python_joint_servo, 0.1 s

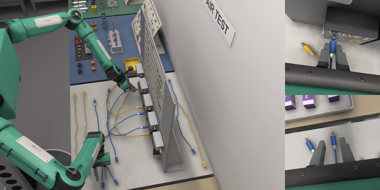R joints 69 43 -115 105 -128 93 -13, 454 -331 60, -1 -57 -82, -100 0 1, 31. L joints 79 31 -123 82 36 -40 91, 713 215 68, 57 0 -82, 0 -100 0, 13. Torso joints 831. Base. Camera 540 -935 1355, 13 64 -76, 98 -19 0
right.servo_j([1.208, 0.742, -2.009, 1.840, -2.228, 1.616, -0.224])
right.gripper.move(0.031)
left.servo_j([1.386, 0.542, -2.147, 1.438, 0.637, -0.699, 1.581])
left.gripper.move(0.013)
torso.move(0.831)
base.move(0.000, 0.000, 0.000)

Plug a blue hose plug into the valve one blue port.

right.servo_j([1.208, 0.742, -2.009, 1.838, -2.227, 1.616, -0.226])
left.servo_j([1.386, 0.537, -2.147, 1.427, 0.642, -0.691, 1.574])
left.gripper.move(0.000)
